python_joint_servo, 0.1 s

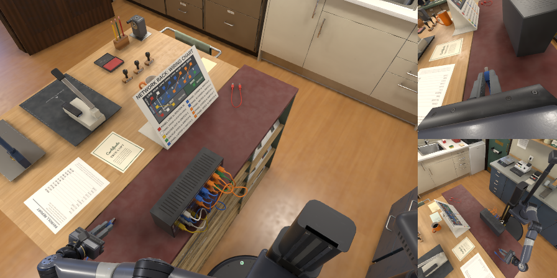R joints 64 71 35 126 -98 112, 160 -605 978, -85 -10 -53, -13 99 2, 13. Torso joints 512. Base. Camera 228 -116 2005, -47 -33 -82, -57 82 0
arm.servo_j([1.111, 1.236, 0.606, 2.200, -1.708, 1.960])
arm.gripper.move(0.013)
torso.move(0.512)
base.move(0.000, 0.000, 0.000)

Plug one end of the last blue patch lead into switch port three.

arm.servo_j([1.088, 1.164, 0.655, 2.168, -1.689, 1.897])
arm.gripper.move(0.000)
